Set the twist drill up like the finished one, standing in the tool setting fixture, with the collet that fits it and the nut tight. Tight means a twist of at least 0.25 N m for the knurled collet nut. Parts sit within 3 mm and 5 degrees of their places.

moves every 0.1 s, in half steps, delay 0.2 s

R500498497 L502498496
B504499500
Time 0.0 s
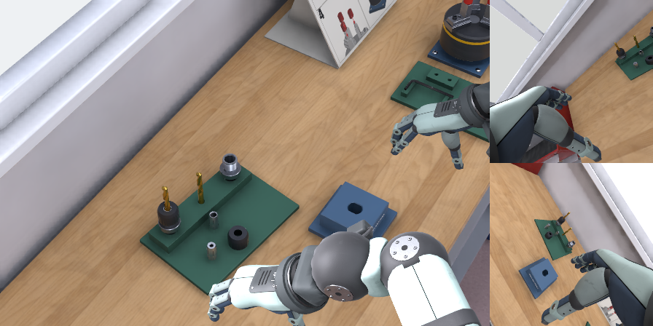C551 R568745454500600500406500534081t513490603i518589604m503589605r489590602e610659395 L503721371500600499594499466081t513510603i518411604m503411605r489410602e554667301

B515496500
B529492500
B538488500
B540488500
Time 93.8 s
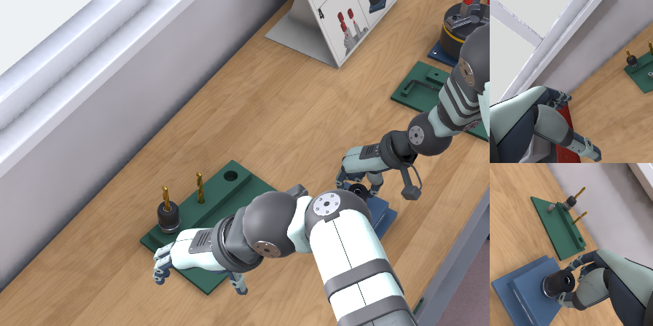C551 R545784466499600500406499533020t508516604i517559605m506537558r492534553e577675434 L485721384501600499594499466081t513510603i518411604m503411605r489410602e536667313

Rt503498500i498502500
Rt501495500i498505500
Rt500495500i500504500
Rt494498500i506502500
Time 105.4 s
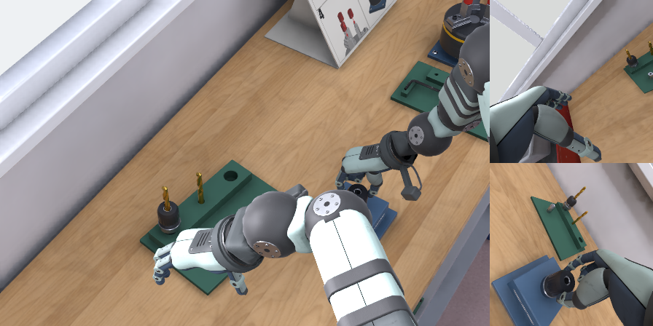C551 R545784466499600500406499533019t507516605i519559605m506537558r492534553e577675434 L485721384501600499594499466081t513510603i518411604m503411605r489410602e536667313

Rt503499500i497501500
Rt502496500i498504500
Rt501495500i499504500
Rt497497500i504503500
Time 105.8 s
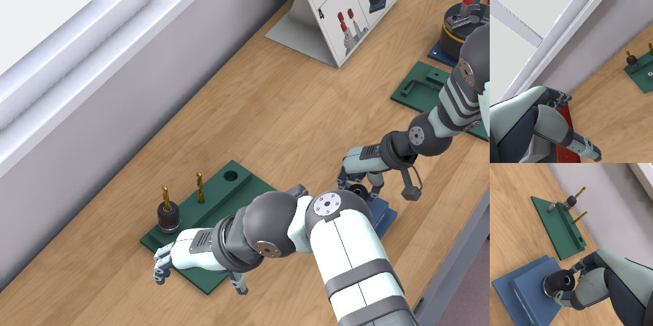C551 R545784466499600500406499533022t513514605i512561605m506537558r492534553e577675434 L485721384500600499594499466081t513510603i518411604m503411605r489410602e536667313

Rt489500500i510500500
Rt484504500i515496500
Rt484506500i514494500
Rt492508500i508493500
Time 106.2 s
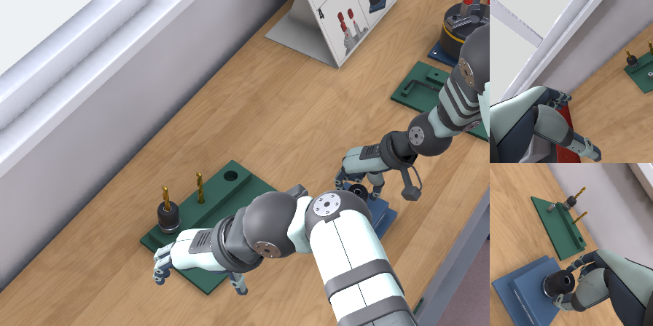C551 R545784466499600500406499533027t507511605i519564605m506537558r492534553e576675434 L485721384501600499594499466081t513510603i518411604m503411605r489410602e536667313

Rt501510500i500491499
Rt507512500i495489498
Rt509508500i494490498
hold
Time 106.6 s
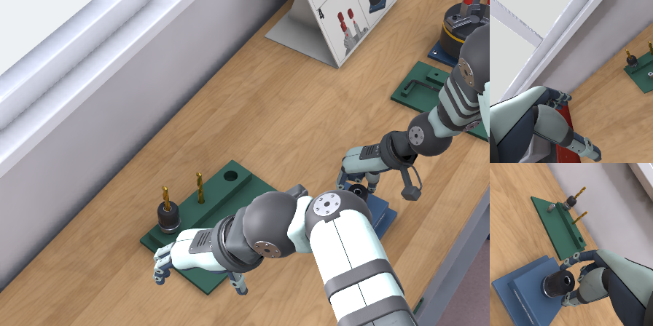C551 R545784466499600500406499533013t497520605i529556605m506537558r492534553e576675434 L485721384501600499594499466081t513510603i518411604m503411605r489410602e536667313

Rt508506500i494492498
Rt509506499i493493497
Rt511506499i492493497
Rt512506498i492493497
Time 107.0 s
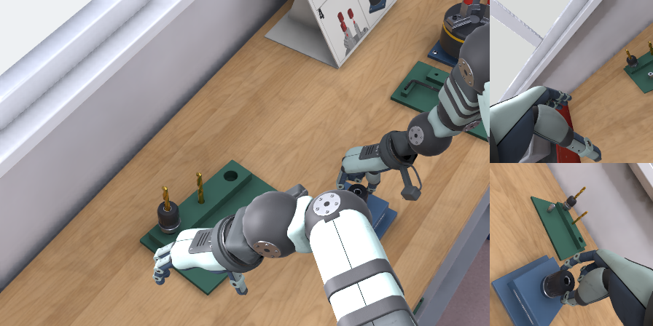C551 R545784466499600500406499533014t500520605i526556606m506537558r492534553e576675434 L485721384501600499594499466081t513510603i518411604m503411605r489410602e536667313

Rt511507499i492492498
Rt511508498i493491498
Rt509509498
Rt505499500i497500500
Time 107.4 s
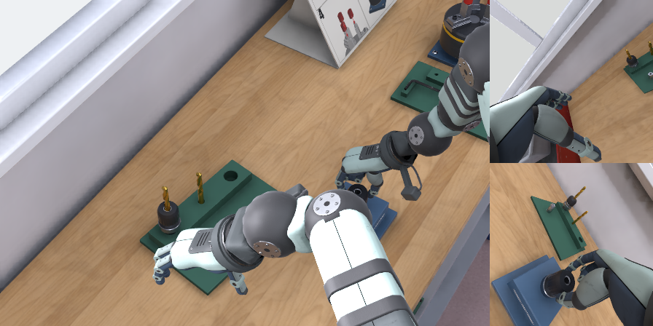C551 R545784466499600500406499533019t508516605i517559605m506537558r492534553e577675434 L485721384501600499594499466081t513510603i518411604m503411605r489410602e536667313

Rt503497500i498502500
Rt502495500i498504500
Rt500496500i501504500
Rt493498500i508502500
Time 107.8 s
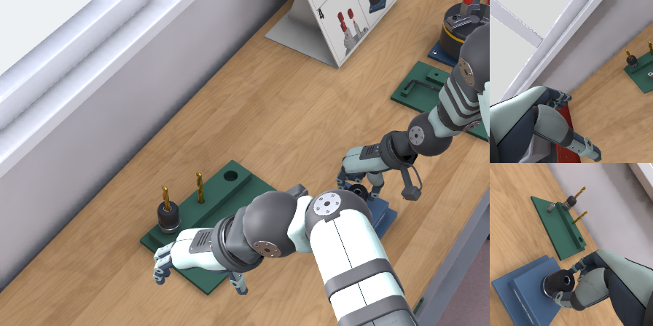C551 R545784466499600500406499533023t513513605i512562605m506537558r492534553e577675434 L485721384500600499594499466081t513510603i518411604m503411605r489410602e536667313

Rt486502500i514498500
R502500499t483506500i515494500
Rt488508500i510493500
Rt497510500i502492499
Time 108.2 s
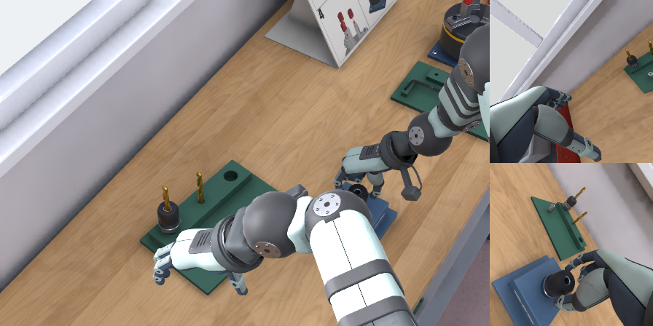C551 R545784466499600500406499533026t504511605i522563606m506537558r492534553e576675434 L485721384501600499594499466081t513510603i518411604m503411605r489410602e536667313

Rt505512500i497490498
Rt507512499i494489497
Rt508506500i495491498
hold
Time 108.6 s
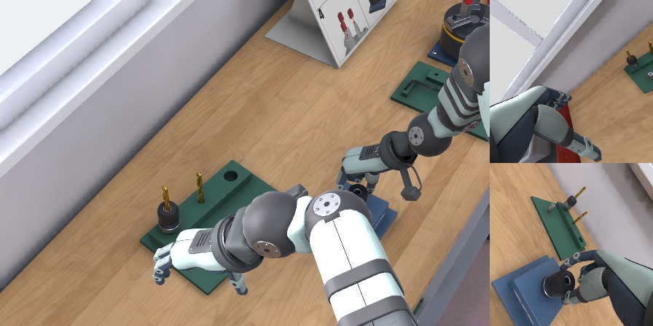C551 R545784466499600500406499533012t498522605i528556605m506537558r492534553e576675434 L485721384501600499594499466081t513510603i518411604m503411605r489410602e536667313

Rt508505500i495492498
hold
Rt507506500i494492498
Rt507506500
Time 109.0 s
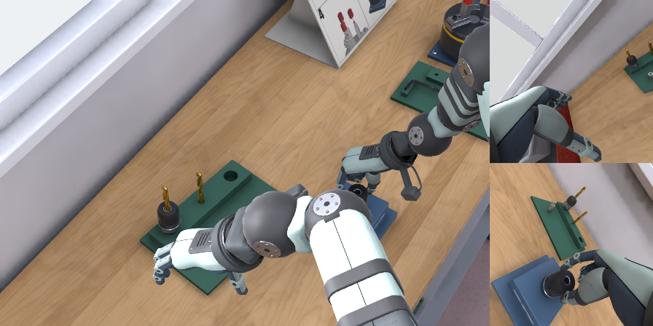C551 R545784466499600500406499533014t500521605i527556605m506537558r492534553e576675434 L485721384501600499594499466081t513510603i518411604m503411605r489410602e536667313

Rt507506499
Rt507507499
Rt507507499
Rt503507499i497492498
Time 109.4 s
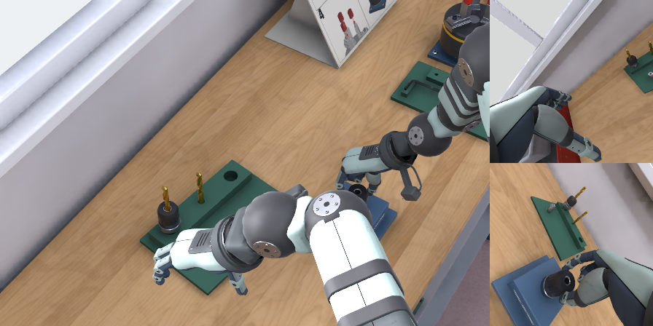C551 R545784466499600500406499533016t502519605i524557606m506537558r492534553e577675434 L485721384501600499594499466081t513510603i518411604m503411605r489410602e536667313

Rt500501500i500498499
Rt497496500i501503500
Rt498495500i501504500
Rt502495500i497504500
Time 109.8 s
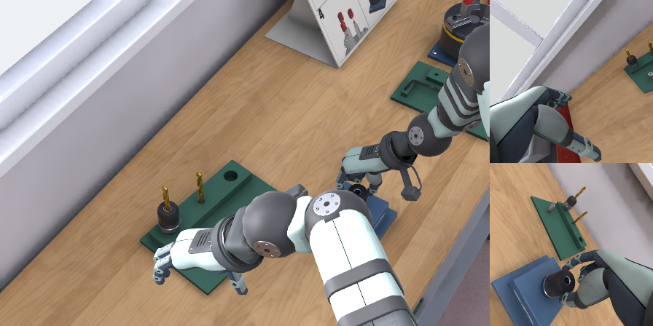C551 R545784466499600500406499533017t501518604i524558605m506537558r492534553e577675434 L485721384501600499594499466081t513510603i518411604m503411605r489410602e536667313

Rt508495500i493504500
Rt511496500i490503500
Rt499500500i501500500
Rt500501500i499501500m500500501
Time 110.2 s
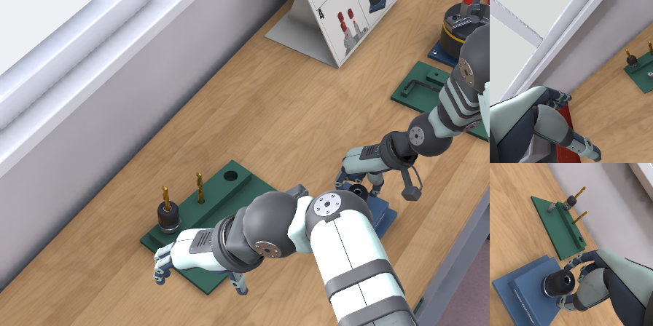C551 R545784466499600500406499533025t505512605i520563606m506537558r492534553e577675434 L485721384500600499594499466081t513510603i518411604m503411605r489410602e536667313

Rt505501500i497503500m500499504r500499502
Rt507500500r500499503
R500494497t505499500i496503500
R500486497i497501500
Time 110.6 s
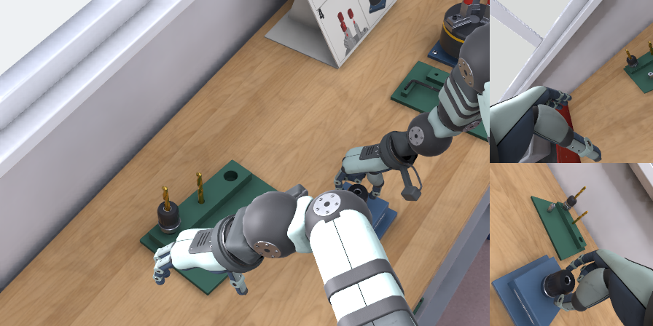C551 R545784466499600500406499533026t510512605i516566606m506536561r492534554e576675434 L485721384501600499594499466081t513510603i518411604m503411605r489410602e536667313

R500478497
R499472498
R496470498
R490472497
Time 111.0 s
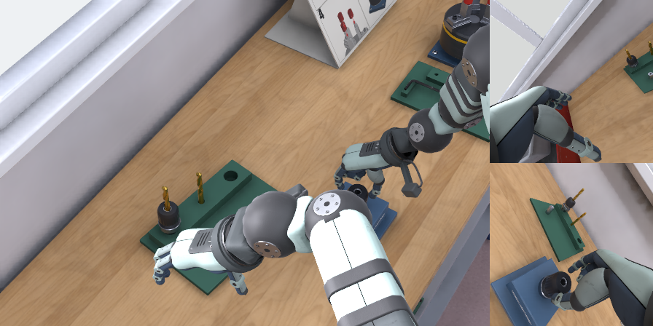C551 R545781466499600500406499533028t513512605i513567606m506536562r492533556e577674432 L485721384501600499594499466081t513510603i518411604m503411605r489410602e536667313

R482474499502502499500
R470476500500504500500
R460476500500504500500
R450480500500504500500
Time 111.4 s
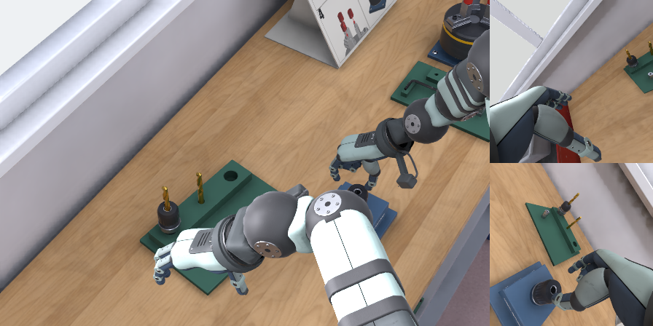C551 R542776466500600501406499534028t513512605i512567606m506536562r492533556e577671427 L485721384500600499594499466081t513510603i518411604m503411605r489410602e536667313

R440482500500506500500
R437486502500506500500
R437488502500506500500
R438492504501506502500
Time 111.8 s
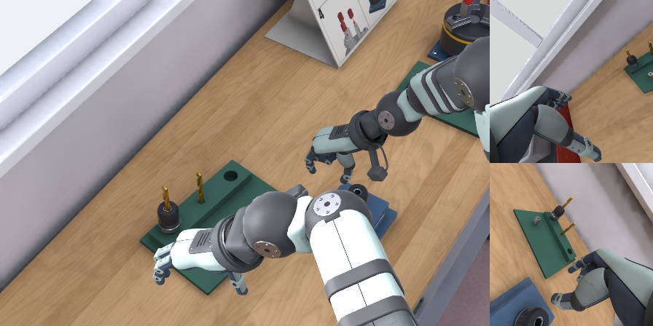C551 R530772467500600500407500538028t513512605i512567606m506536562r492533556e572670422 L485721384500600499594499466081t513510603i518411604m503411605r489410602e536667313

R440496503503506500500
R437498502500506500500
R432498503500504500500
R434498505500504500500
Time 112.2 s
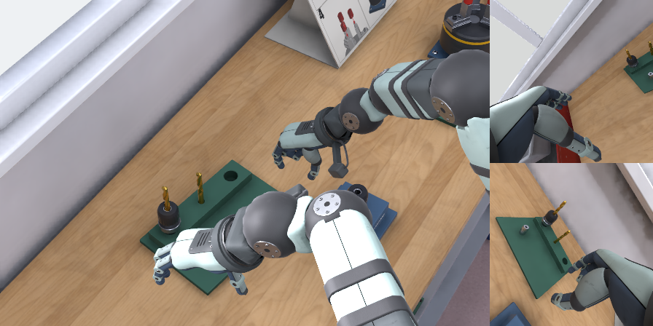C551 R517771468500600501409500542028t513512605i512567606m506536562r492533556e565673419 L485721384500600499594499466081t513510603i518411604m503411605r489410602e536667313

R436496505501506502500
R439496506501506502500
R439498506
R441498504500504500500
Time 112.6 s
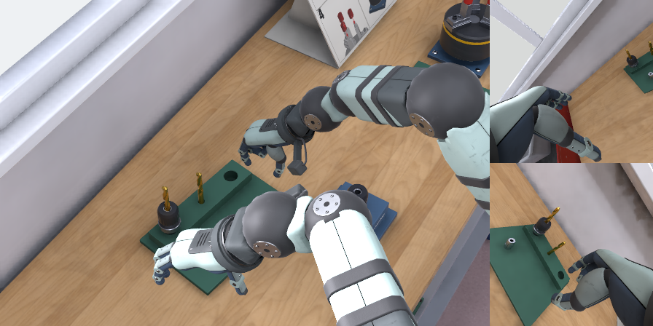C551 R502771470500600500411500545028t513512605i512567606m506536562r492533556e559678419 L485721384500600499594499466081t513510603i518411604m503411605r489410602e536667313

R445498504
R447498502501504502500
R454500502
R458504501500502500500
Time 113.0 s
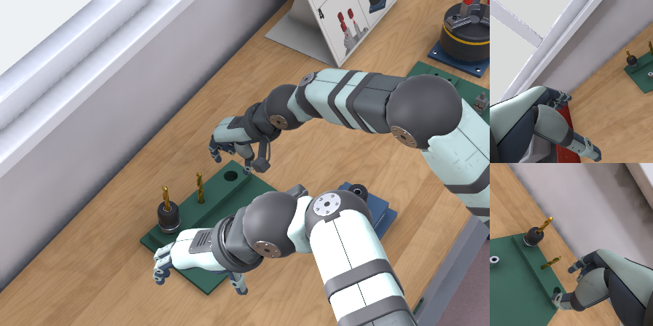C551 R489771472500600500412500547028t513512605i512567606m506536562r492533556e554684419 L485721384500600499594499466081t513510603i518411604m503411605r489410602e536667313

R464508502
R467512500500502500500
R472512499
R479508498
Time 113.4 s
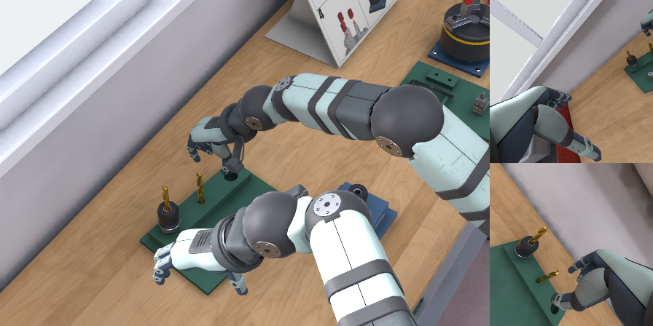C551 R480773472500600500413500549028t513512605i512567606m506536562r492533556e550689421 L485721384500600499594499466081t513510603i518411604m503411605r489410602e536667313

R486504498
R493500498
hold
hold
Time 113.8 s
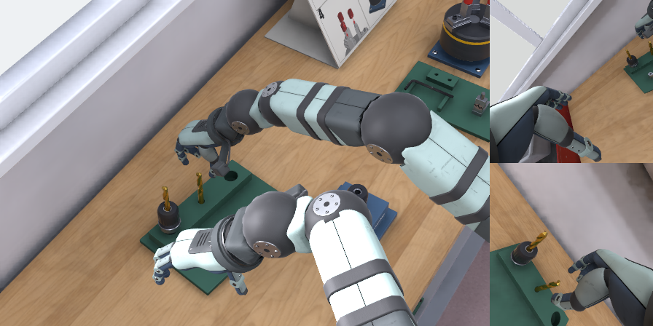C551 R476775473500600500413500549028t513512605i512567606m506536562r492533556e547694422 L485721384501600499594499466081t513510603i518411604m503411605r489410602e536667313

R503502498t500501500i500499500
R503508498t500505500i500495500
R503514498i500495500
R502516496t500505500i500494500
R502518496t500505500i500494500
